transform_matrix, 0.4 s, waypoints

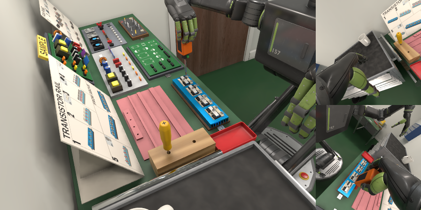R 382 -219 1043, 0 0 -100, -4 100 0, 35, tips 18 20 125, 22 70 125, 4 70 126, -13 70 122, -27 65 109. L 457 287 1124, 0 0 -100, -100 0 0, 96, tips 15 12 123, 21 -106 124, 4 -106 125, -13 -107 122, -28 -104 102. Base. Camera 814 425 1431, -30 -67 -68, -87 49 -10
right matrix: -0.999 -0.038 0.004 0.382 -0.038 0.999 -0.003 -0.219 -0.004 -0.003 -1.000 1.043; gripper: 0.035; thumb: 0.018 0.020 0.125; index: 0.022 0.070 0.125; middle: 0.004 0.070 0.126; ring: -0.013 0.070 0.122; little: -0.027 0.065 0.109
left matrix: 0.001 -1.000 -0.002 0.457 -1.000 -0.001 0.000 0.287 0.000 0.002 -1.000 1.124; gripper: 0.096; thumb: 0.015 0.012 0.123; index: 0.021 -0.106 0.124; middle: 0.004 -0.106 0.125; ring: -0.013 -0.107 0.122; little: -0.028 -0.104 0.102
base: 0.000 0.000 0.000

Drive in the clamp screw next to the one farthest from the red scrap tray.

right matrix: -0.995 0.097 0.018 0.384 0.097 0.995 -0.020 -0.161 -0.019 -0.019 -1.000 1.038; gripper: 0.021; thumb: 0.017 0.062 0.108; index: 0.021 0.046 0.118; middle: 0.005 0.056 0.120; ring: -0.012 0.063 0.120
left matrix: 0.001 -1.000 -0.001 0.457 -1.000 -0.001 -0.001 0.288 0.001 0.001 -1.000 1.124
base: 0.000 0.001 -0.001
